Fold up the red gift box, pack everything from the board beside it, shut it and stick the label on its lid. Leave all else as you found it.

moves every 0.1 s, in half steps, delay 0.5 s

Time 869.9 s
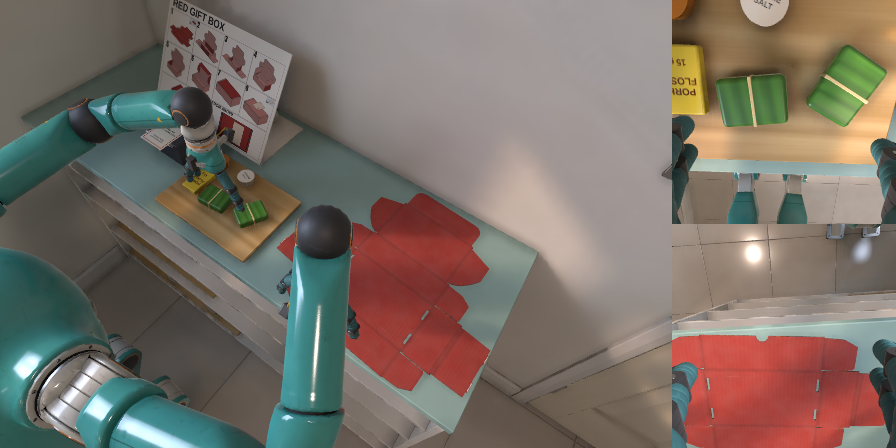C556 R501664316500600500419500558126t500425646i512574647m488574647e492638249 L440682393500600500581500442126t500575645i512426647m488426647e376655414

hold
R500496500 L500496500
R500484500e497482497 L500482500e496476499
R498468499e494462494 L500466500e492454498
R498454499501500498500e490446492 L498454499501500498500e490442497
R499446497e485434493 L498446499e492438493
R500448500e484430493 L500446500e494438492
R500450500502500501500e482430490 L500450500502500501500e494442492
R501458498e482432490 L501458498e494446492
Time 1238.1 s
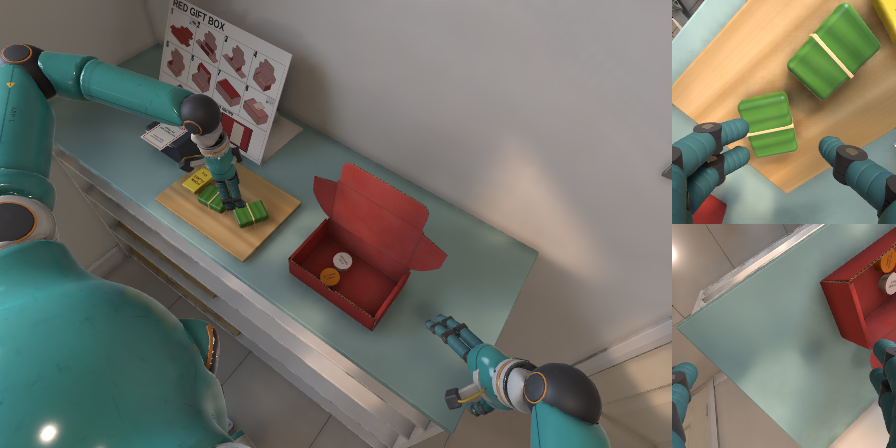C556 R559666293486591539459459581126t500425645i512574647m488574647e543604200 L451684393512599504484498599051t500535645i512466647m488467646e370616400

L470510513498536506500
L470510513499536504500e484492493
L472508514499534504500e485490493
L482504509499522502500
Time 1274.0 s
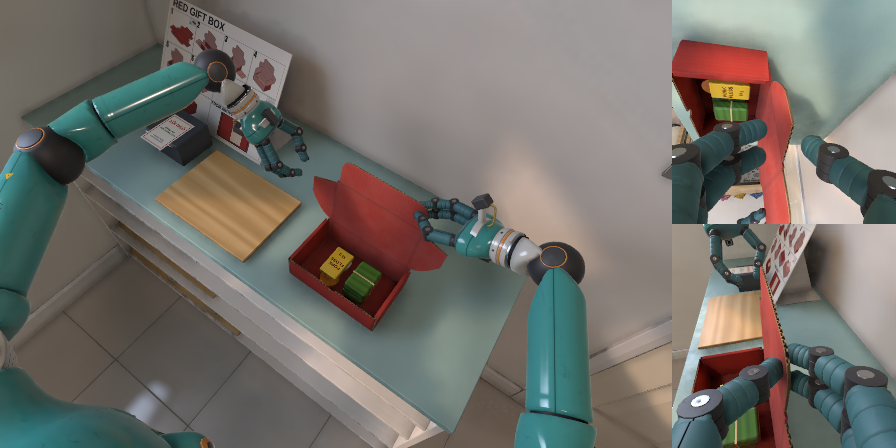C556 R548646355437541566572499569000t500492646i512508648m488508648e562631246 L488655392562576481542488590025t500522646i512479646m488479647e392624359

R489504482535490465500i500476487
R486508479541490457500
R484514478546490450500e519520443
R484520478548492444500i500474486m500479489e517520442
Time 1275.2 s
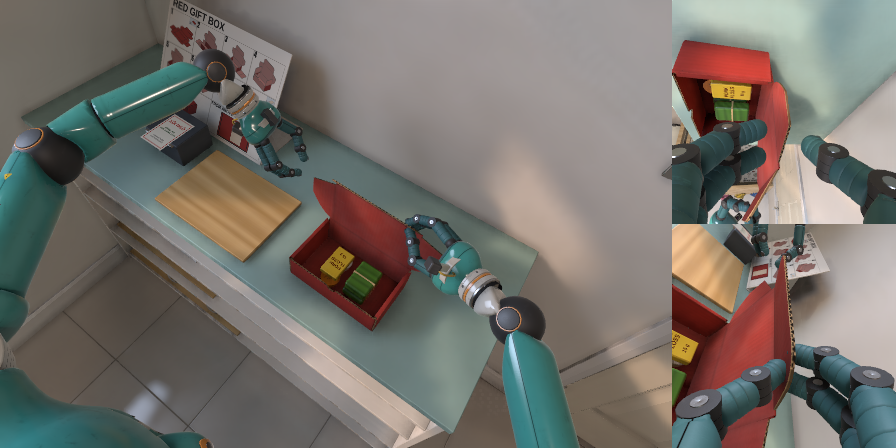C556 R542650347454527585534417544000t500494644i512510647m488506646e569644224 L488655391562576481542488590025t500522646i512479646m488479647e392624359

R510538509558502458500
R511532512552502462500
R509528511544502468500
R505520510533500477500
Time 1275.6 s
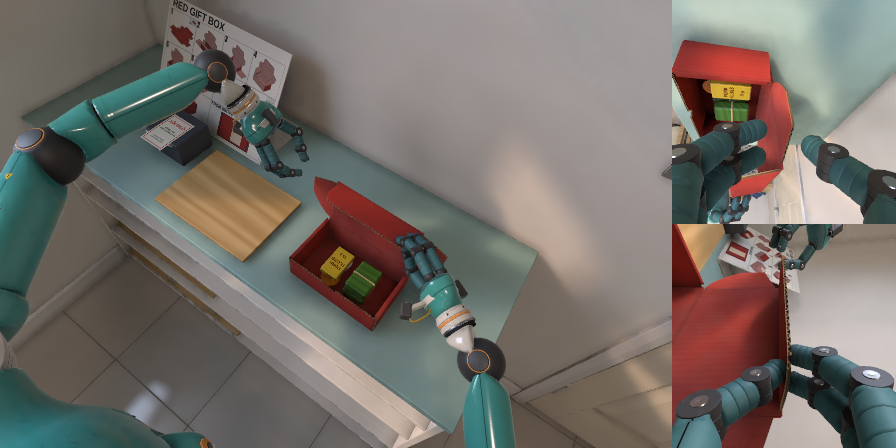C556 R541657345458497591497400495000t500494644i512509646m488506646e557675219 L488655391562576481542488590025t500522646i512479646m488479647e392624359

R504514508520500485500
R501508504509500492500
R499506502
hold
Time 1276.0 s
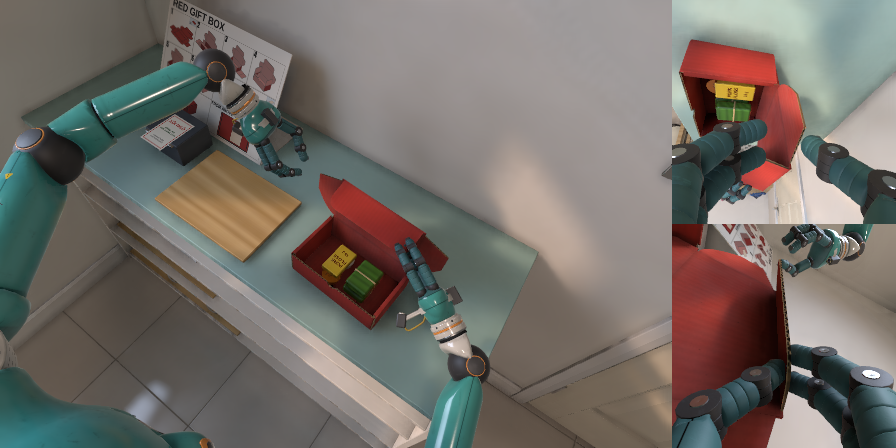C556 R543663347454472584467417455000t500494644i512509646m488506646e539692230 L488655392562576481542488590025t500522646i512479646m488479647e392624359

hold
R497496497477500518500t500518490i500482492m500485492e517502468
R492484491453500533500t500504498i500496498m500496498
R489478488443500540500t500499500i500501500m500501500
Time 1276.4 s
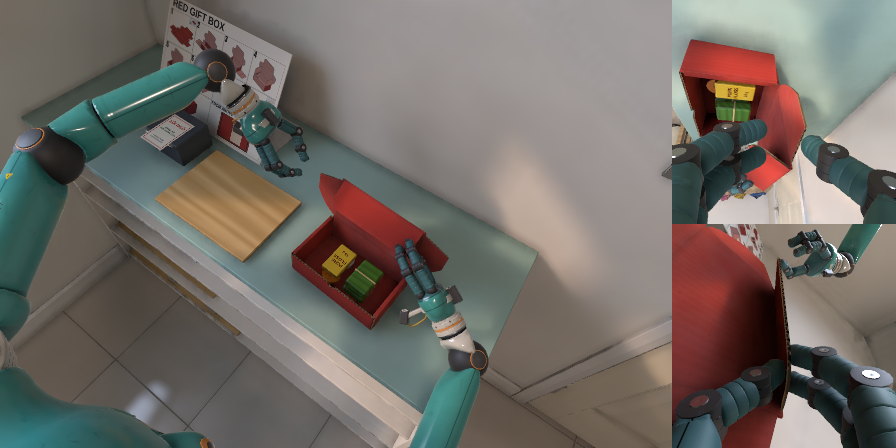C556 R543665348450464579458430442000t500494644i512509646m488506646e535692237 L488655392562576481542488590025t500522646i512479646m488479647e392624359

R489476488440500543500t500498500i500502500m500502500
R492472493439500545500t500497500i500503500m500503500e595414447
R494468498441498546500t500494500i500505500m500505500e600380463
R500470494445498541500t500488501i500512500m500513500e586372475
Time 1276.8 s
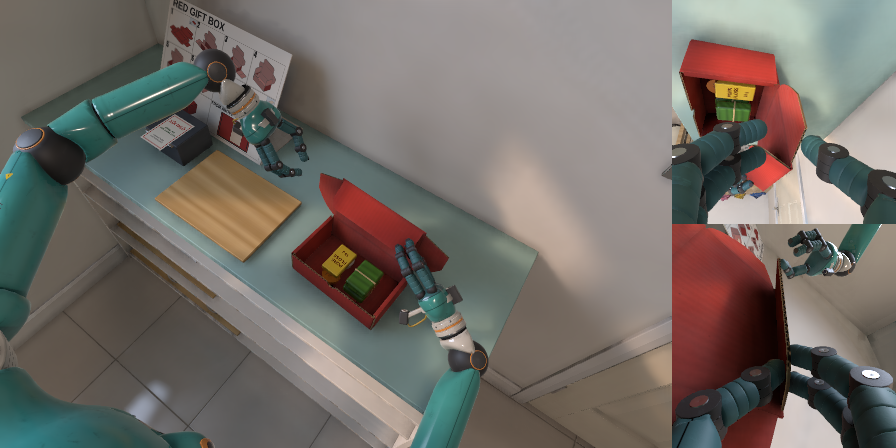C556 R543664348452467581461426446000t500494644i512509646m488507646e536692235 L488655392562576481542488590025t500522646i512479646m488479647e392624359

R509472484450500536500t500489501i500512500m500511500
R526474460463498522500i500508500m500507500
R540474435480492504500t500496500i500501500
R545484441495482482500i500497500
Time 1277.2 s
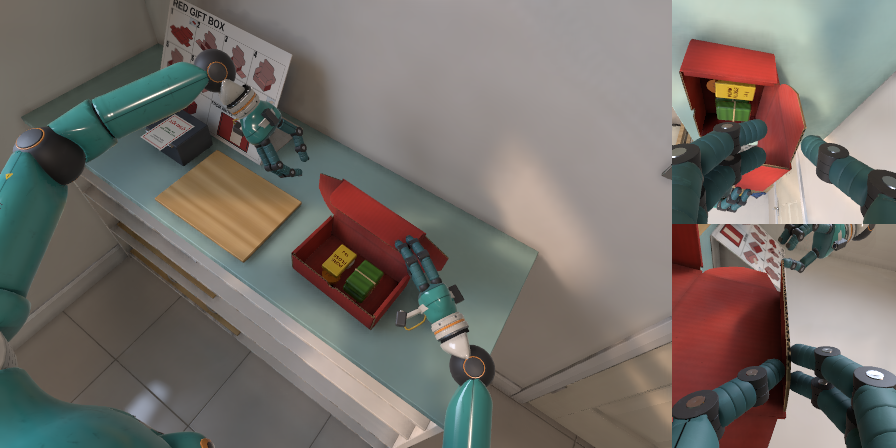C556 R542659345459491591488402485003t500491644i512512647m488510647e552681221 L488655392562576481542488590025t500522646i512479646m488479647e392624359

R540492461507474465500
R535500476514470456500e499498515
R533500481515470454500
R533498481515470454500
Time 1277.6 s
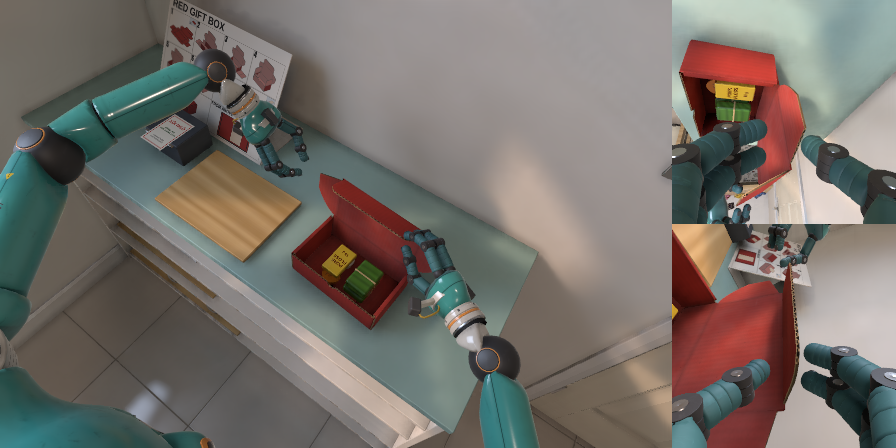C556 R544654341458513590513403520026t500480645i512524647m488521647e566658215 L488655392562576481542488590025t500522646i512479646m488479647e392624359

R533500481515470454500
R532500485516470452500
R529500488516470452500
R526502492515470454500
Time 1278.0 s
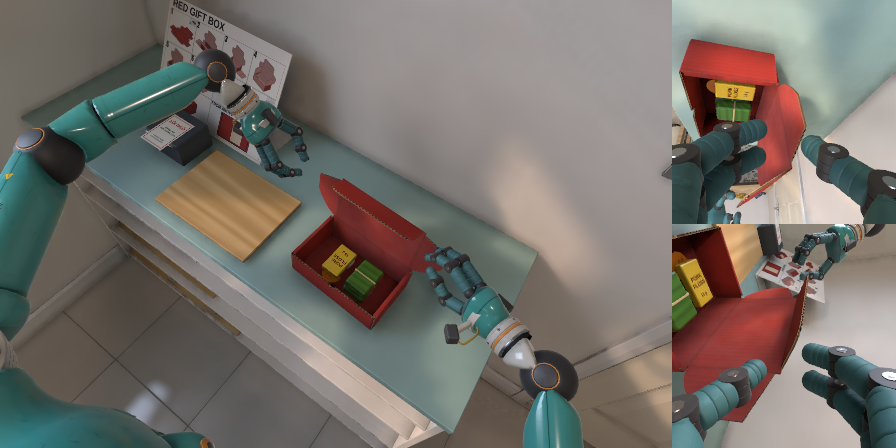C556 R552652331447521582488402518026t500478645i512521647m488521647e567656212 L488655392562576481542488590025t500522646i512479646m488479647e392624359

R520504496515470454500
R515504505515470454500
R511506510515472454500
R508508515516472452500
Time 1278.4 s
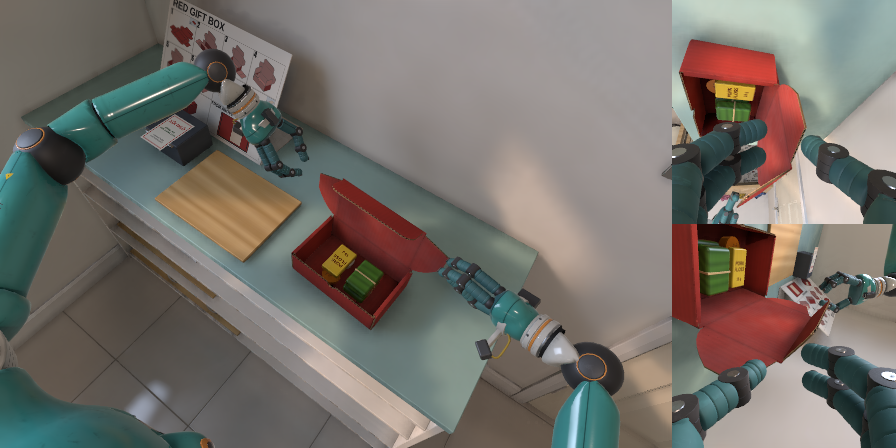C556 R559652327439532573453412500026t500478645i512521647m488521647e568653218 L488655392562576481542488590025t500522646i512479646m488479647e392624359

R504508520516470452500
R503508524515470454500e495470536
R502510526515472454500
R500510525516472452500
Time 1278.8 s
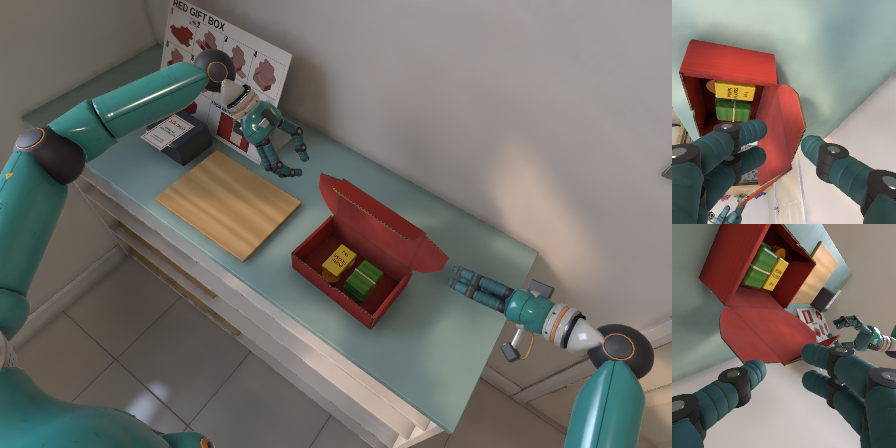C556 R564653325437544564431431480026t500478645i512521647m488521647e567648226 L488655392562576481542488590025t500522646i512479646m488479647e392624359

R498510525516470452500
R498510525515470454500
R500510525514472456500
R501506517510482470500
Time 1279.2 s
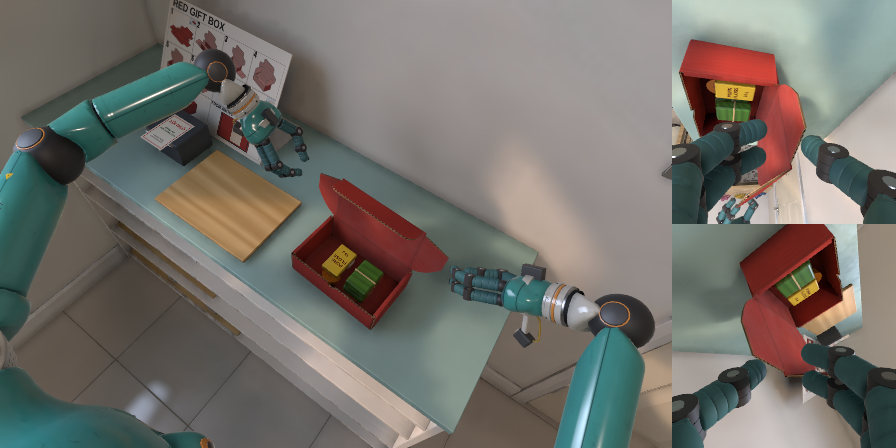C556 R565655330442560556419465453026t500478645i512521647m488521647e566642234 L488655392562576481542488590025t500522646i512479646m488479647e392624359

hold
hold
R500498500502500501500
hold
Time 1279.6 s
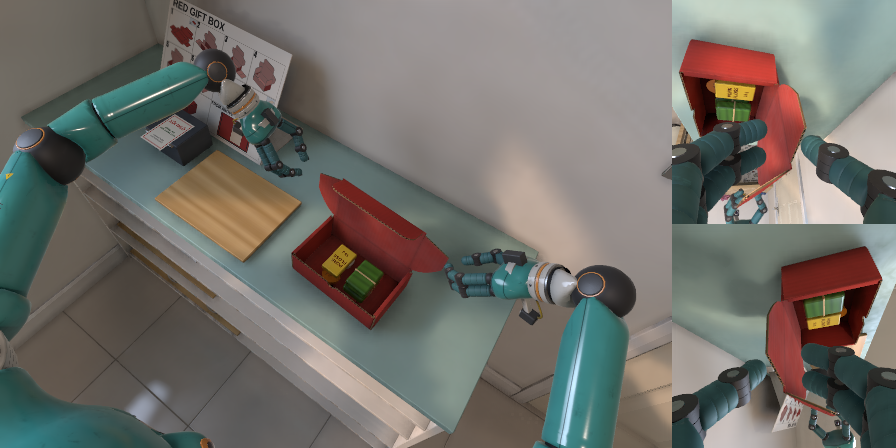C556 R566658335454572552425500433026t500478645i512521647m488521647e565639240 L488655392562576481542488590025t500522646i512479646m488479647e392624359

R501500498500504500500 L508504502502502501500
R501502492501510498500 L526514511503506499500
R496510494503512499500 L541526511503508497500
R486528512503508499500 L544538500503506499500
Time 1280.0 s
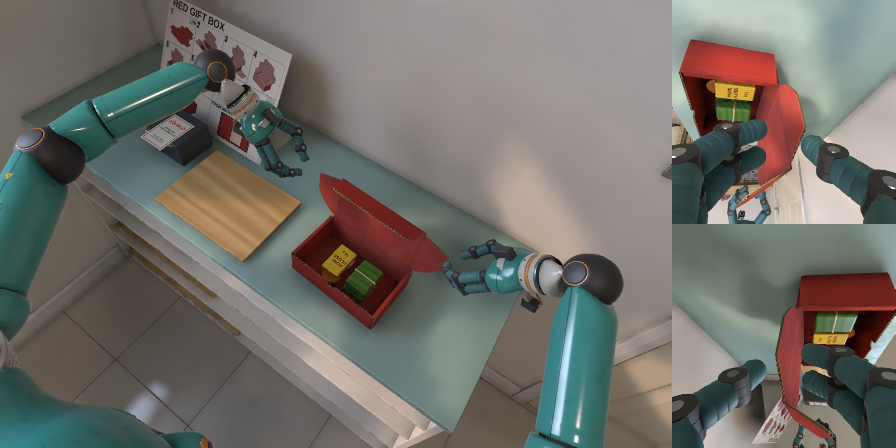C556 R566658337459576551432512428026t500478645i512521647m488521647e564638241 L488655392562576481542488590025t500522646i512479646m488479647e392624359

R479540527 L540544492
R480538529 L532540492
R486530523 L523530493
R489522515 L517522493
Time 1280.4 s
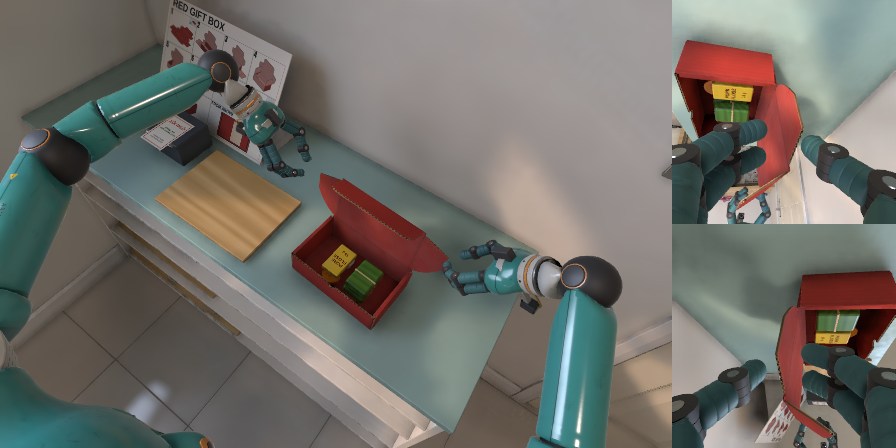C556 R566658337462576553430513430026t500478645i512521647m488521647e565639239 L490657393562576481543487589025t500522646i512479646m488479647e395625359

R493516508 L512516496
R497508503 L506508500
hold
hold
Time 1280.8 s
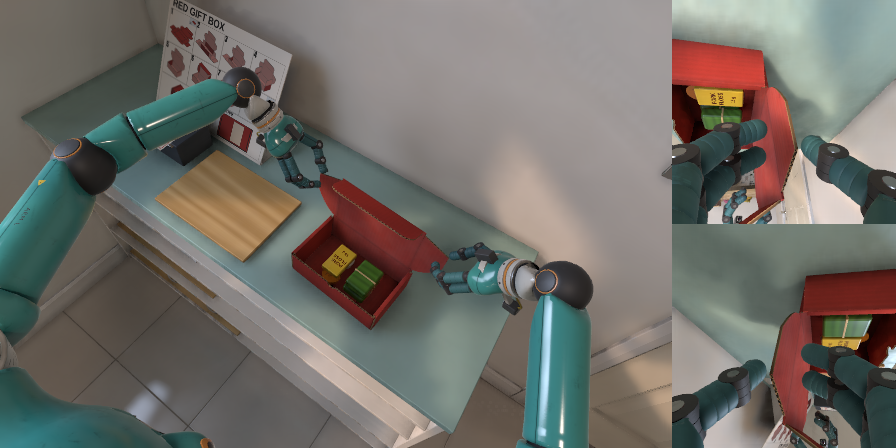C556 R562665341464575555427514433026t500478645i512521647m488521647e564643240 L499665392562576479546486588025t500522646i512479646m488479647e403629358

Rt500502500i500497500m500497500 Lt500497500i500502500m500503500
R500500500t500505500i500495500m500495500 Lt500495500i500504500m500505500
Ri500495500m500495500 Lt500495500i500504500m500505500
Rt500505500i500495500m500495500 Lt500495500i500504500m500505500
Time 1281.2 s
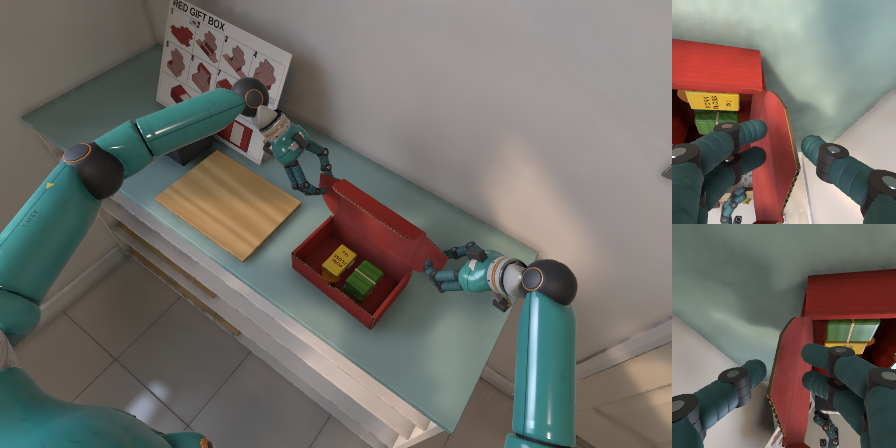C556 R561669343464575555427514433026t500478645i512521647m488521647e563645241 L501669391562576480546486588025t500522646i512479646m488479647e405631358

Rt500505500i500495500m500495500 Lt500495500i500504500m500505500
Rt500505500i500495500m500495500 Lt500495500i500504500m500505500
Rt500505500i500495500m500494500 Lt500495500i500504500m500506500
Rt500505500i500495500m500494500 Lt500495500i500504500m500506500
Rt500505500i500495500m500494500 Lt500495500i500504500m500506500
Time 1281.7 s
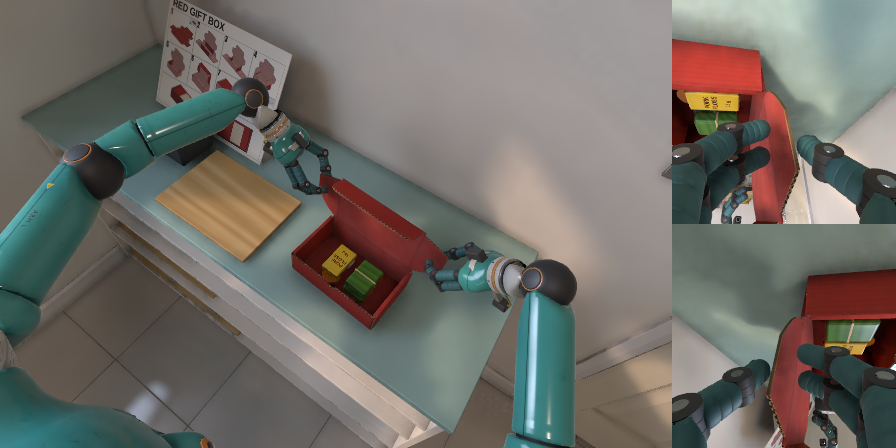C556 R561669343464575555427515433019t500482645i512517647m488517647e563645241 L501669391562576480546486588017t500518646i512482646m488483647e405631358

Rt500505500i500495500m500494500 Lt500499500i500505501m500506500
Rt500503499i500497499m500497499 Li500505500m500501499
Rt500515492i500488494m500488494 Li500505500
Rt500526483i500480488m500480488 Lt500488495i500506497m500509496
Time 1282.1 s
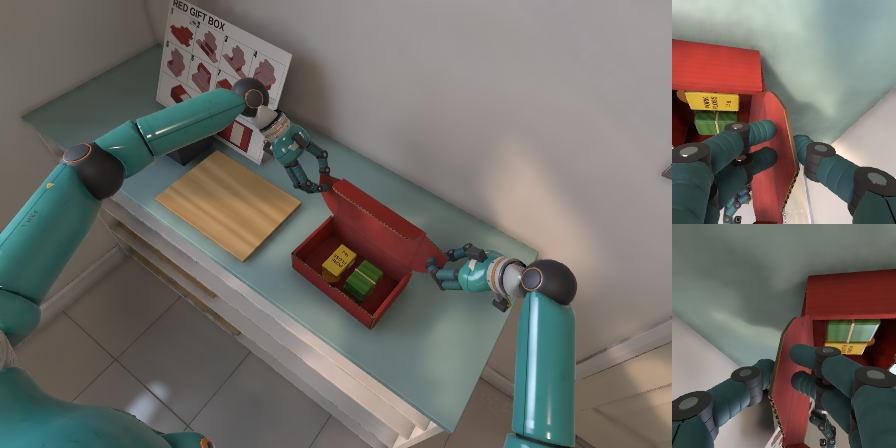C556 R561669343464575555427515433009t500487645i512512647m488513647e563645241 L501669391562576480546486588008t500512646i512486646m488488647e405631358

Rt500530480i500477486m500477486 Lt500477488i500514493m500519492
Rm500478487 Lt500468480i500522487m500526487
R499498497501506498500i500477487m500477487 L497500497503498499500t500469479i500523487m500526486
R494498492503514497500 L494500494503492497500i500523487
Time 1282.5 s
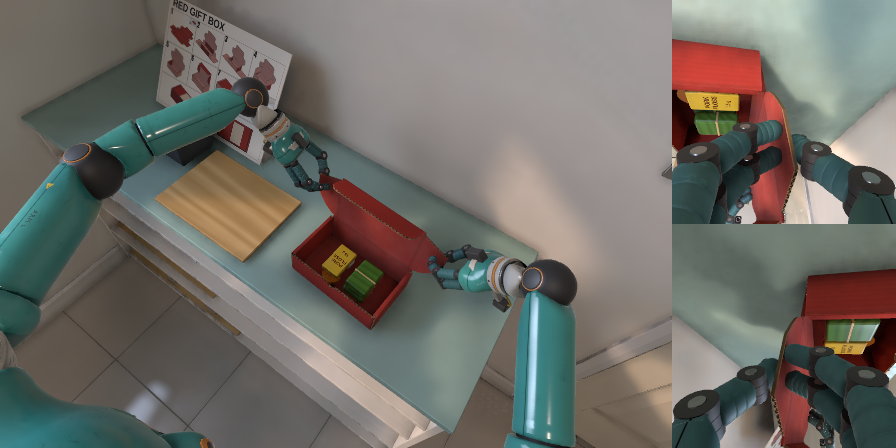C556 R561669343464575555427515433001t500490646i512508647m488507648e563645241 L501669391562576480546486588001t500511646i512491647m488492648e405631358

R485500482504528495500e519504447 L487500483506478496500e440490504
R476500475506542496500 L482500473506460496500t500470480e415478502
R471502472507550498500 L480502466504452493500
R471508474508550501500 L482508465501450492500
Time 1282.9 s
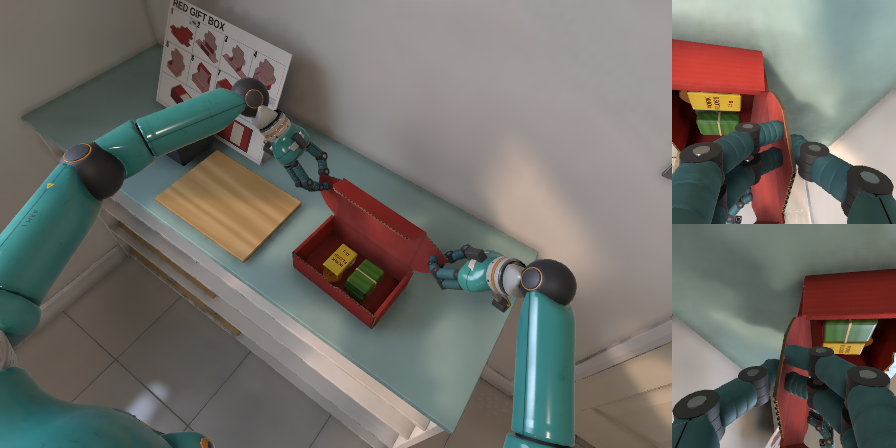C556 R561669343464575555427514433000t500492645i512507646m488506646e563645241 L501669391562576480546486588000t500508646i512493646m488493647e406631358

R470508477510548501500 L486508466501450490500
R468510483511548504500 L490510465500452487500e466498495
R466512487513550506500 L493512464498452487500e478530497
R466510493512552508500 L499510466492448487500e497546501
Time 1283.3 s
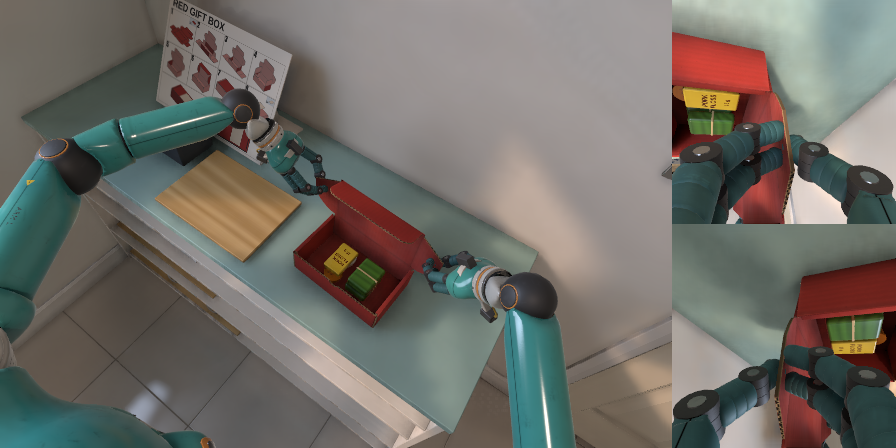C556 R558669340478575563416518449000t500492645i512507646m488506646e566645232 L500668388566575493531482593000t500508645i512493646m488494647e394629359

R464508501510560516500 L507508466485440487500e524546504
R464504507510564520500 L515506467483436486500e547542505
R466502514510564520500 L520504471484436484500e565538502
R470502515510560520500 L522504471484440484500e573536501
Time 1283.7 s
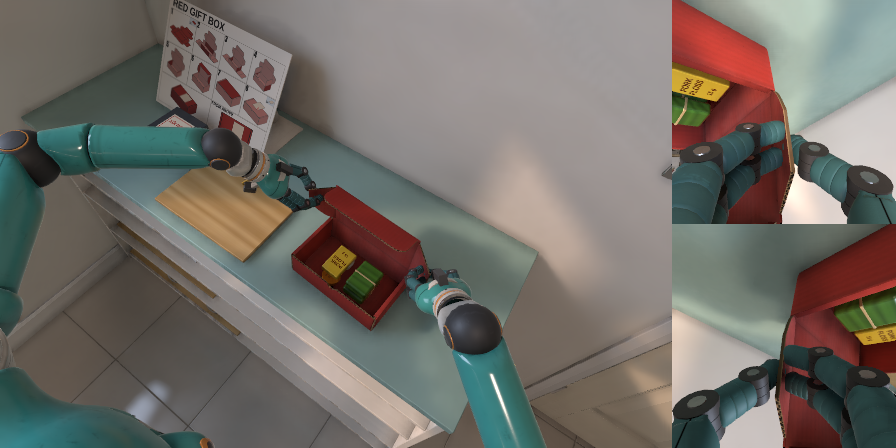C556 R552670336502569572403520484000t500492645i512507645m488506646e568648223 L497670381570569519494479598000t500508645i512494646m488494647e382626358

R473502518511558518500 L525504476484444484500
R477508513514544509500 L518508478492456485500
R483518501518522495500 L504518482508476482500
R487526489524506485500 L491528482521494480500
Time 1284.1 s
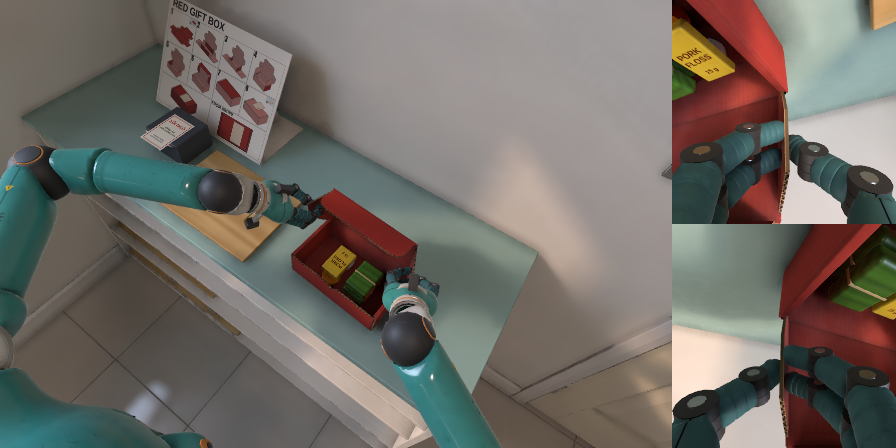C556 R546671335524565572403512522000t500493644i512506645m488506646e564656231 L497671375565565539458488590000t500507645i512494646m488494647e386635358

R485532487526502479500 L487534483528500480500
R487534487529500476500 L489536484528500478500
R489538488530500474500 L492538487531500476500
R490538491530500474500 L493540489531500476500
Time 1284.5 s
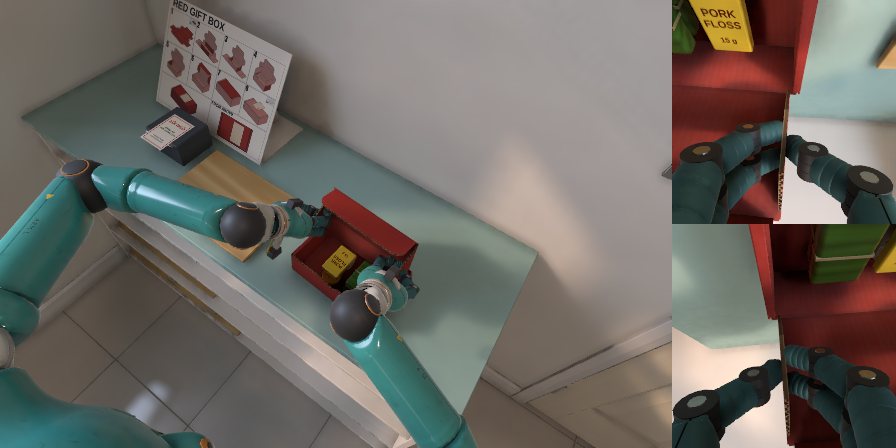C556 R540671338547562563422495563000t500493644i512507645m488506646e555662246 L501671369551562559422505562000t500507645i512494646m488493647e400642358

R490538491529500476500 L493538489531500476500e488554479
R492532493523498480500 L494532492525500483500
L497520495513500492500
hold
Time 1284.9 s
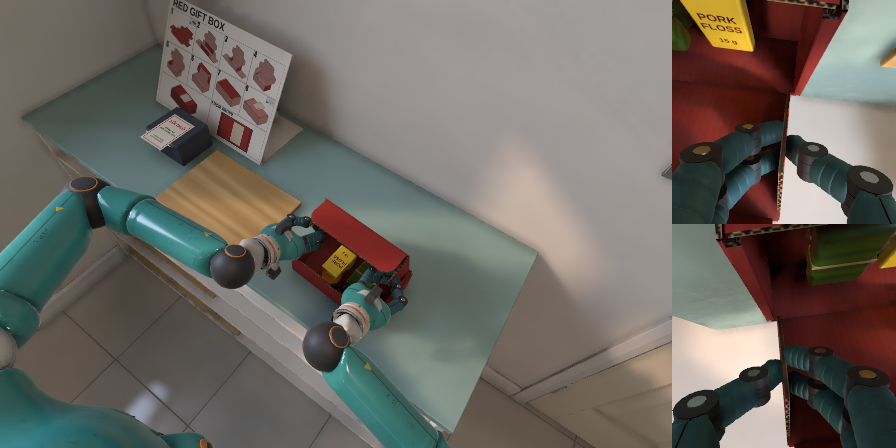C556 R537675335555545570424493564000t500493644i512507645m488507646e553670240 L499675366557544569421507561000t500507645i512494646m488493647e396652356

R499504502500500500500
Rt500527483i500477488m500475486
hold
hold
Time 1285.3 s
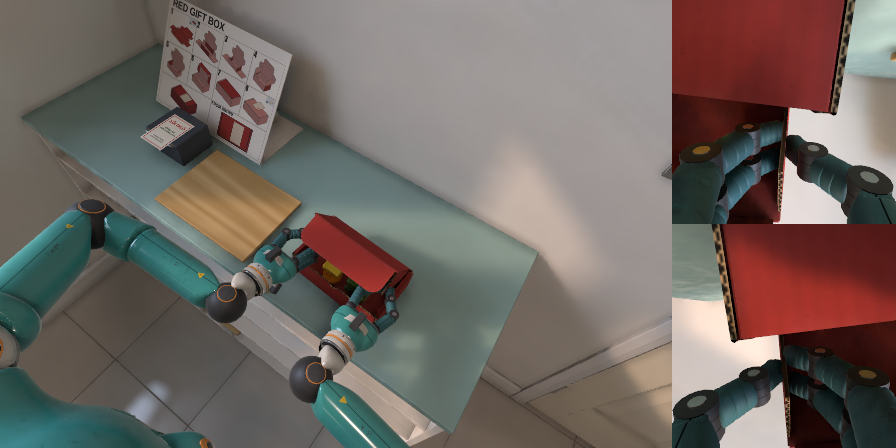C556 R535682333561515578422493562000t500493644i512507645m488506646e551678233 L497681364563515576423507563000t500507645i512493646m488493647e394663352

Lt500472482m500526485
Rt500516492i500487494m500486493
R500500500t500502499i500499499m500498499
R498500499t500499500i500501500m500501500
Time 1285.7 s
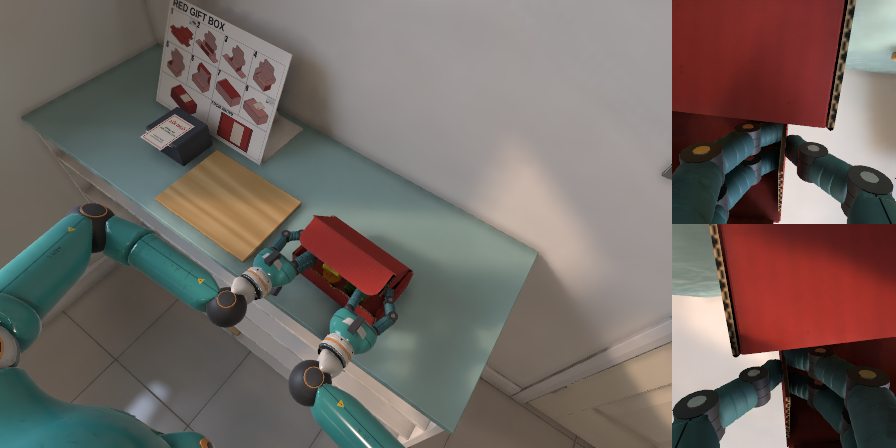C556 R535683333561513578422493562000t500493644i512507646m488506646e551678233 L497682363563513576423507563000t500507645i512493646m488493647e393664351

R497500497t500498500i500502500m500502500
R491498489t500497500i500503500m500503500
R484496478t500493500i500507500m500508500
R482494465t500487500i500511500m500512500
R489490450t500487500i500510500
R515490440t500492500e525490456
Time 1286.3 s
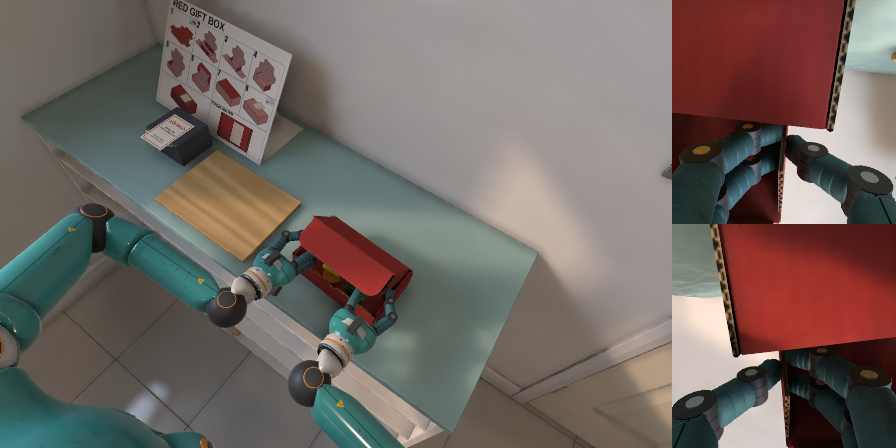C556 R534683332561514578422493562001t500491645i512508646m488508647e550678233 L497682363563513576423507563000t500507645i512493646m488494647e393664351

R556492438t500499500e544468428
R576488447498506506500t500502500e546458424
R575476464496514520500t500503500e531460456
R558470483493522535500e517472499
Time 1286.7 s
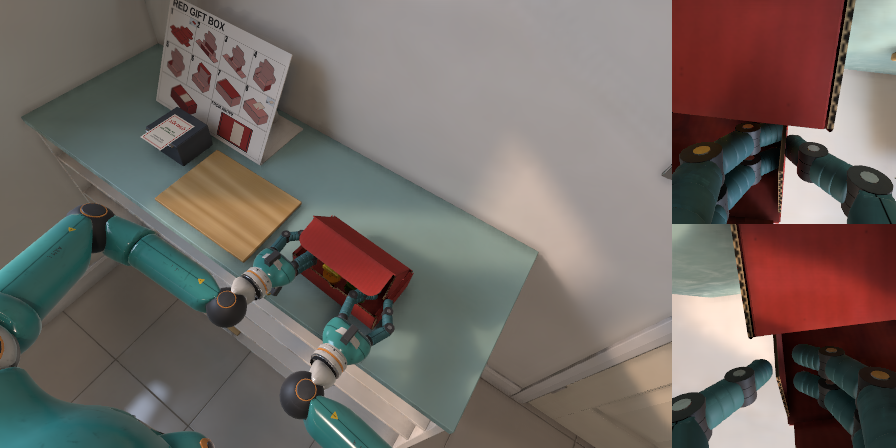C556 R531682326561514578422493562019t500480645i512516646m488517647e550680231 L497682363563513576423507563000t500507645i512493646m488493647e393664351

R535464501492530544500e500486544
R519462513491532547500
R513462517490532549500
R513464517490532551500
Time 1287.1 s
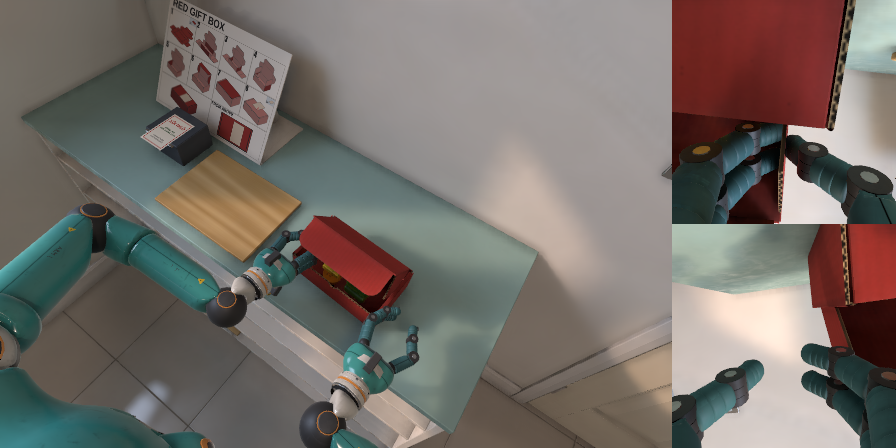C556 R543679314562517576424491564027t500477645i512521646m488521647e558674218 L497682363563513576423506563000t500507645i512493646m488494647e393664351

R513464519490532551500e493460580
R508466521488532551500e521402564
R503464522488532549500e528378549
R494464525490532551500e514390547
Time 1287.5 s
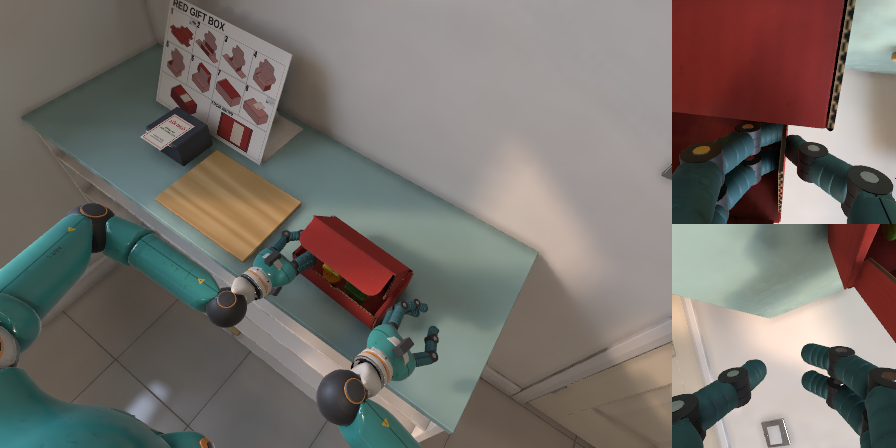C556 R550672314567543561446473579026t500478645i512521646m488521647e559670224 L497682363563513576423507563000t500507645i512493646m488493647e393664351

R479470531490532551500e496414551
R462470538490532551500e481430557
R443472546490532551500e469442562
R433480550490530551500e464448560
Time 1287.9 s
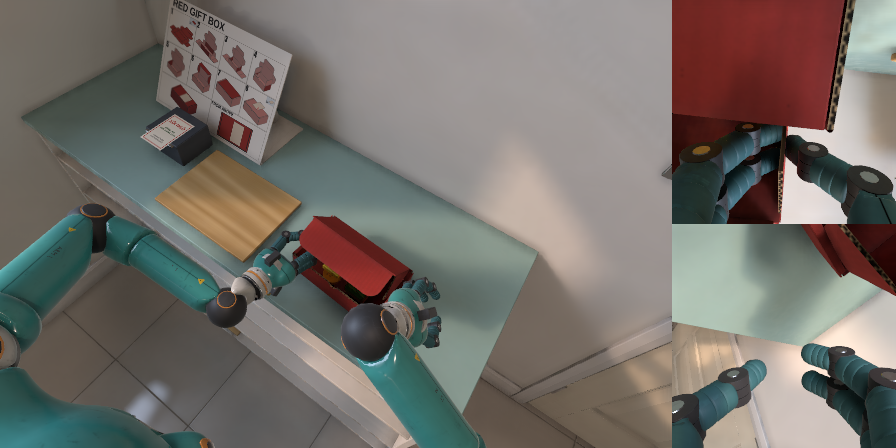C556 R552664318558571541479465591026t500478645i512521646m488521647e559660240 L497682363563513576423507563000t500507645i512493646m488494647e394664351

R431482551490530549500e464446551
R431482549490532549500e467444542
R431482549491532552500e467448538
R435480550491532552500e464456534
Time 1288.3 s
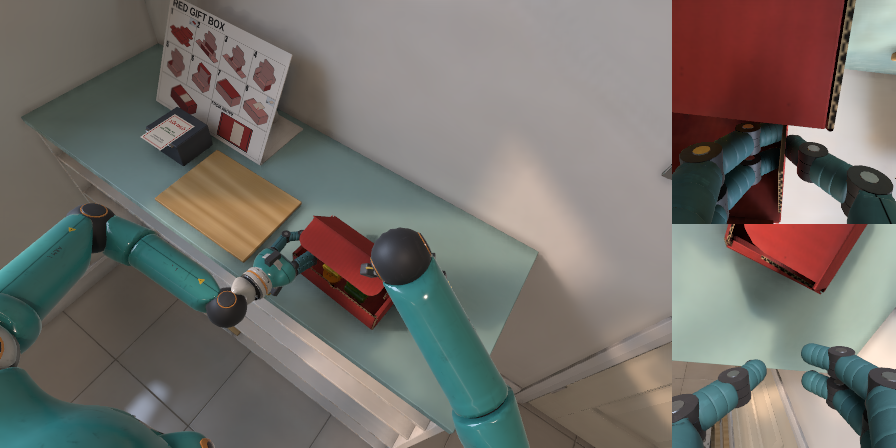C556 R546658325534591523515471595026t500478645i512521646m488521647e558640251 L497682363563513576423507563000t500507645i512493646m488494647e394664351

R435478552492532550500e458472537
R446486543493526540500 Lm500527484
R474494523498514520500
R494498504
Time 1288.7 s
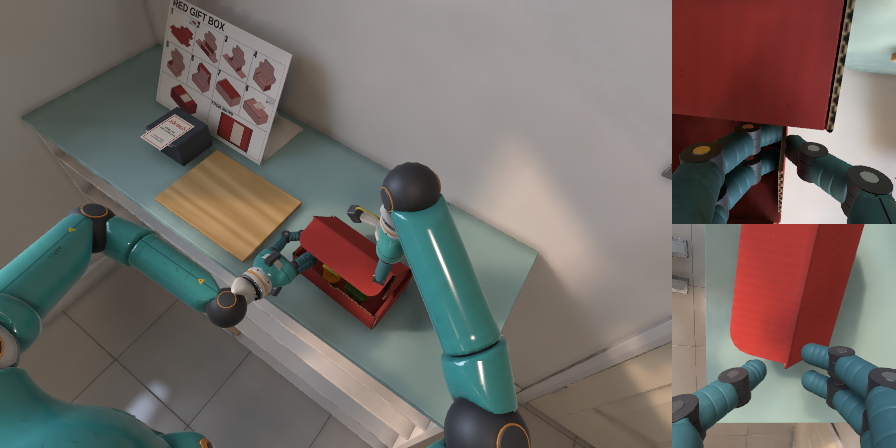C556 R529654335502599510545490589026t500478645i512521646m488521647e550627263 L497683363563513576423507563000t500507645i512493646m488494647e394664351

R503500499
hold
Rt500499500i500501500m500501500
R483516513t500490500i500510500m500510500
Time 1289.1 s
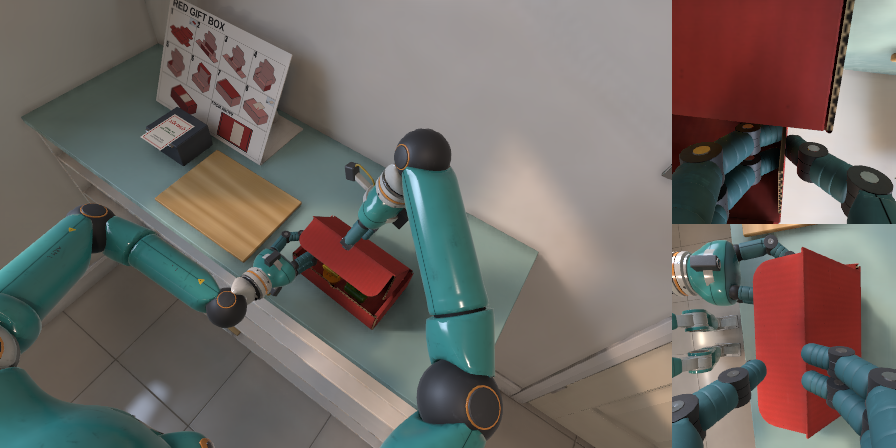C556 R516650345472596507562513578026t500478645i512521646m488521647e542621271 L497683363563513576423507563000t500507645i512493646m488494647e393664351

R453540535503500497500t500484500i500516500m500516500
R449556540
R467562529503500499500
R488554517
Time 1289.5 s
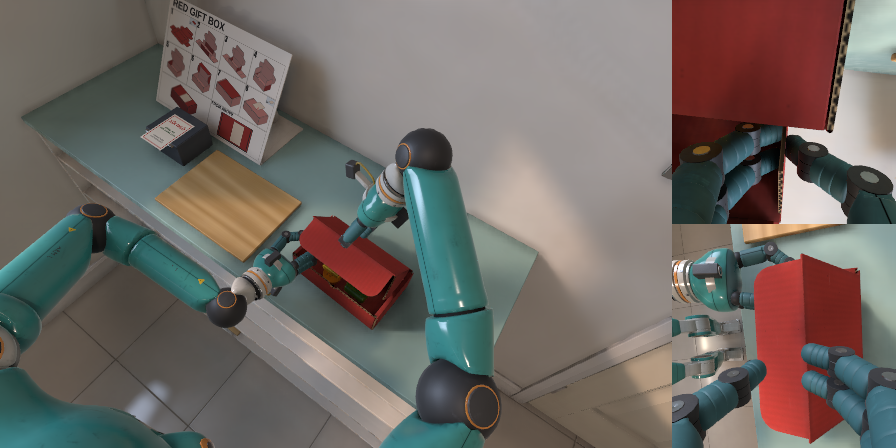C556 R516650345471595508562512577026t500478645i512521646m488521647e541621271 L497683363563513576423506563000t500507645i512493646m488494647e393664351

R497538510
R500526506503500497500
R501518503509500492500
R500512500508500494500
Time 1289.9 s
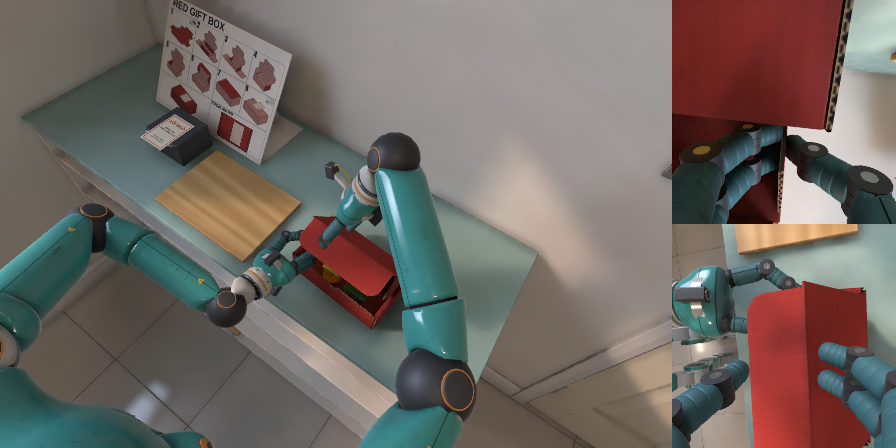C556 R508659351473596509562511577054t500464645i512535646m488535647e536625275 L497682363563513576423507563000t500507645i512493646m488493647e393664351

hold
hold
R500502500500500500500 Lt500474484m500526485
Lt500487494i500511495m500513494
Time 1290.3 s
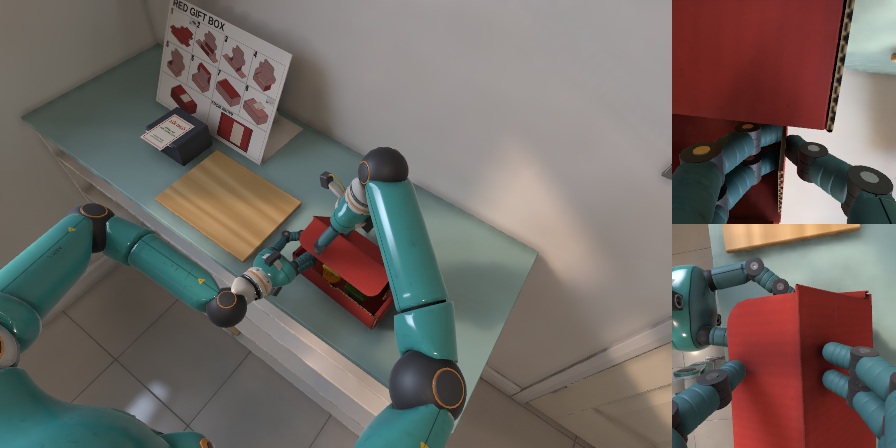C556 R507666353473596510563509578058t500462645i512537646m488537647e535629276 L497682363563513576423506563000t500507645i512493646m488494647e393664351

Lt500501500i500500501m500500501
Rt500499501m500499500 L498498499t500501500i500498500m500498500
L494498494t500502500i500497500m500497500
L487496483t500502499i500496499m500497499
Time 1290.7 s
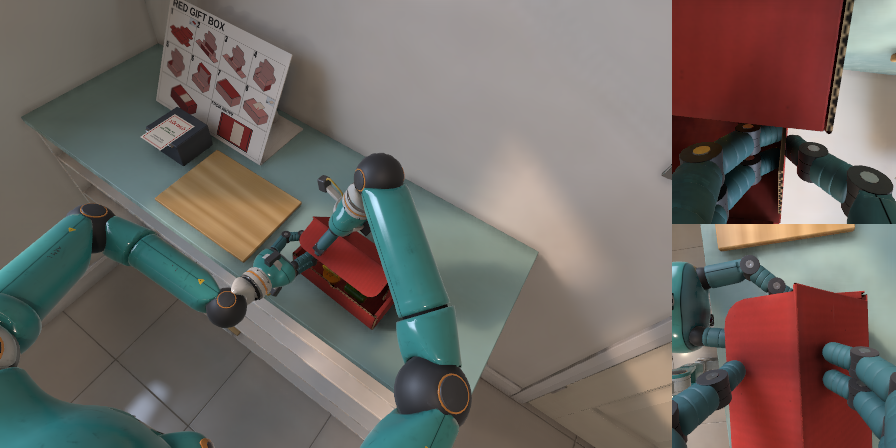C556 R507667353476596514563504578058t500462645i512537646m488537647e537631275 L497683363563513576423506563000t500507645i512493646m488494647e393664351

L475494473t500508499i500491500m500491499
L457492476t500515499i500487500m500486499
L440492491t500516499m500488500
L427492529t500508500i500493500e422462506
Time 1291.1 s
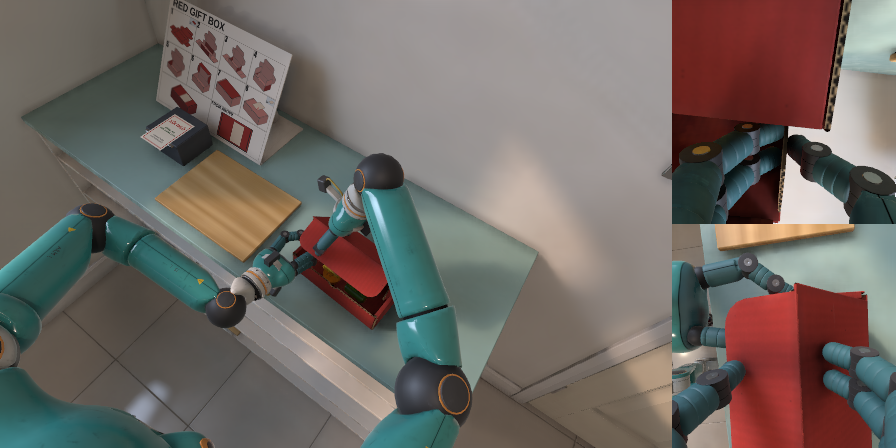C556 R507667353476596514563504578058t500462645i512537646m488538646e537631275 L496683363563513576423506563000t500510646i512492647m488492648e393664351

L427494562496500501500t500501500e409436508
Rt500501499 L454496576478504503500t500497501
L487498573459506503500
Rm500498500 L515496564448506504500
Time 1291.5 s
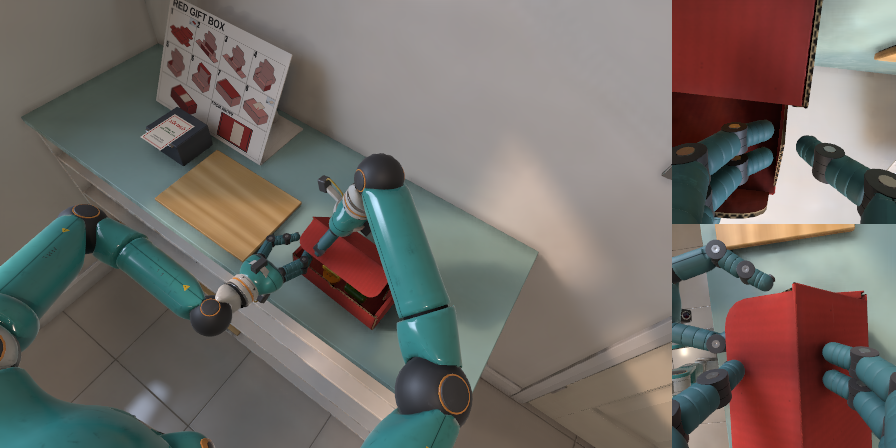C556 R507667353476596514563504578059t500461646i512537646m488537646e537631275 L489681358563514576423506563022t500521645i512482646m488482646e389664351

L531498552443506507500
L539498548443508507500
L537498548443508507500
L534500543448508506500
